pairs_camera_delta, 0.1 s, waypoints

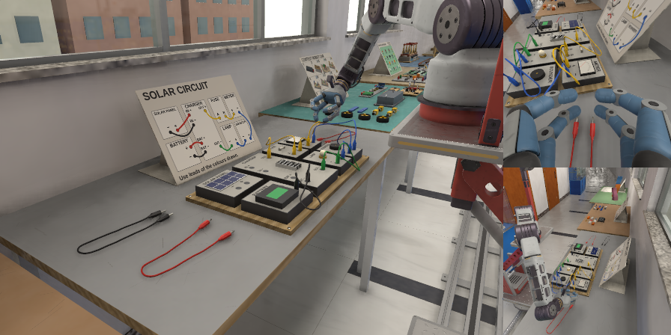R 265 -202 1410, -56 74 -36, -72 -23 65, 22, tips 18 -20 130, 18 18 128, -18 19 147, -18 -18 147. Base. Camera 451, -1 -93 -37

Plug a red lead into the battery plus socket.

position x=+5 y=+18 z=+22 rotation rx=-3.5 ry=+2.1 rz=+6.8 grip=-1 thumb thumb_x=+0 thumb_y=-1 thumb_z=+0 index index_x=+0 index_y=-1 index_z=+0 middle middle_x=+0 middle_y=+0 middle_z=+0 ring ring_x=+0 ring_y=+0 ring_z=+0 | base forward=+0 left=+1 turn_left=+0.0
